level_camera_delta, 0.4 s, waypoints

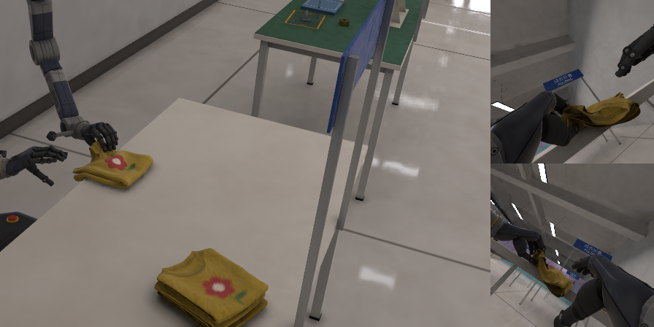R -459 1052 1682, 92 39 3, 39 -92 1, 96, tips 15 -9 124, 21 102 125, 4 102 125, -12 103 122, -28 100 105. L -332 1034 1784, 61 39 -69, -26 92 29, 4, tips 16 -41 123, 21 -61 125, 4 -60 125, -13 -56 122, -28 -56 109. Base. Camera 1051, 5 50 86, 99 -11 0

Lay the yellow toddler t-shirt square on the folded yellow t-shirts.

R606499492t500501500m500500500l500502500 L500500500500500500496t503475488i499518493m500507496r500501500l500500500 B500500500
